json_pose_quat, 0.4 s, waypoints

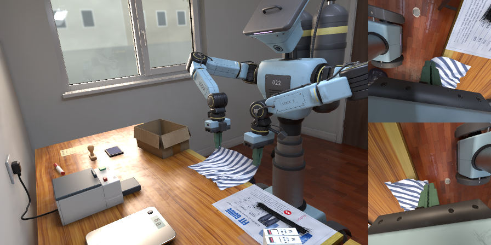R 403 -80 61, 9 5 -99, -100 0 -9, 2. L 401 152 64, 9 -5 -99, 100 0 9, 2. Camera 1046 757 510, -47 -83 -30, -85 52 -9
{"right": {"position": [0.403, -0.080, 0.061], "rotation": [0.048, -0.708, 0.704, -0.013], "gripper": 0.002}, "left": {"position": [0.401, 0.152, 0.064], "rotation": [0.049, 0.707, 0.705, 0.013], "gripper": 0.002}}

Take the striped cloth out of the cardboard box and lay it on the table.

{"right": {"position": [0.474, -0.084, 0.085], "rotation": [0.008, -0.706, 0.708, 0.017], "gripper": 0.000}, "left": {"position": [0.478, 0.143, 0.085], "rotation": [0.005, 0.708, 0.706, -0.015], "gripper": 0.000}}
